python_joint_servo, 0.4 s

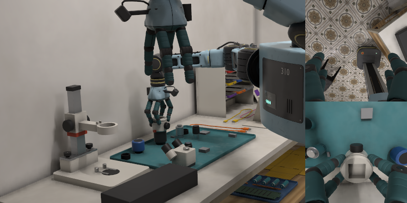R joints 94 112 -97 80 89 -86 -67, 239 -687 103, 0 0 -100, 82 58 0, 38, tips 19 -26 130, 19 28 131, -19 30 131, -19 -28 131. L joints 132 34 -103 66 -62 115 -56, 495 237 430, 0 0 -100, 0 -100 0, 112, tips 19 66 131, 19 -66 131, -19 -66 131, -19 66 131. Torso joints 625. Base. Camera 773 1107 567, -27 -94 -20, -96 28 -5
right.servo_j([1.649, 1.951, -1.700, 1.391, 1.552, -1.506, -1.174])
right.gripper.move(0.038)
right.move_thumb(0.019, -0.026, 0.130)
right.move_index(0.019, 0.028, 0.131)
right.move_middle(-0.019, 0.030, 0.131)
right.move_ring(-0.019, -0.028, 0.131)
left.servo_j([2.307, 0.597, -1.790, 1.144, -1.090, 2.003, -0.985])
left.gripper.move(0.112)
left.move_thumb(0.019, 0.066, 0.131)
left.move_index(0.019, -0.066, 0.131)
left.move_middle(-0.019, -0.066, 0.131)
left.move_ring(-0.019, 0.066, 0.131)
torso.move(0.625)
base.move(0.000, 0.000, 0.000)

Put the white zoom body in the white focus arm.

right.servo_j([1.648, 1.954, -1.643, 1.398, 1.540, -1.563, -1.170])
right.gripper.move(0.023)
right.move_thumb(0.018, 0.000, 0.120)
right.move_index(0.019, -0.012, 0.111)
right.move_middle(-0.019, -0.012, 0.111)
right.move_ring(-0.019, 0.013, 0.111)
left.servo_j([2.307, 0.601, -1.790, 1.147, -1.090, 2.003, -0.986])
